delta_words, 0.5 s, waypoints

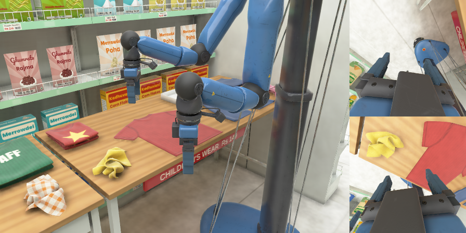R -171 394 1131, 0 100 0, 6 0 100, 94. L 34 451 726, 0 100 0, 6 0 100, 94. Base. Camera 1454, -1 40 92, 100 1 0

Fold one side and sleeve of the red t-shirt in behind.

R down 108 tipaway 0 L down 108 B500500500
